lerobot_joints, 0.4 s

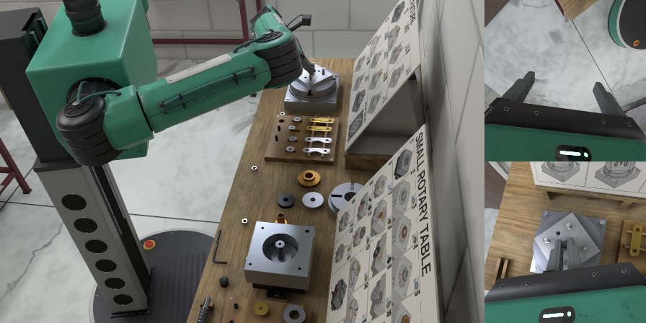R joints 96 -15 -105 80 -117 76 -82, 573 244 103, 57 5 -82, 8 -100 0, 9. L joints 93 93 -80 105 -87 102 -48, 428 598 204, 0 0 -100, -87 -50 0, 102. Torso joints 633. Base. Camera 410 -1024 906, -5 74 -67, 99 -4 -12
{"right_j1.pos": 96.2, "right_j2.pos": -15.0, "right_j3.pos": -104.8, "right_j4.pos": 80.0, "right_j5.pos": -117.2, "right_j6.pos": 76.4, "right_j7.pos": -82.4, "right_grip.pos": 8, "left_j1.pos": 93.1, "left_j2.pos": 93.3, "left_j3.pos": -80.5, "left_j4.pos": 105.0, "left_j5.pos": -87.0, "left_j6.pos": 102.0, "left_j7.pos": -48.0, "left_grip.pos": 93, "t1.pos": 632.6, "forward.pos": 0.0, "left.pos": 0.0, "turn_left.pos": 0.0}

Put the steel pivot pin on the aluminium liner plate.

{"right_j1.pos": 96.0, "right_j2.pos": -15.0, "right_j3.pos": -105.1, "right_j4.pos": 79.9, "right_j5.pos": -117.4, "right_j6.pos": 76.2, "right_j7.pos": -82.3, "right_grip.pos": 0, "left_j1.pos": 93.3, "left_j2.pos": 93.1, "left_j3.pos": -80.2, "left_j4.pos": 105.3, "left_j5.pos": -86.8, "left_j6.pos": 102.3, "left_j7.pos": -47.5, "left_grip.pos": 93, "t1.pos": 632.5, "forward.pos": 0.2, "left.pos": -0.1, "turn_left.pos": 0.0}
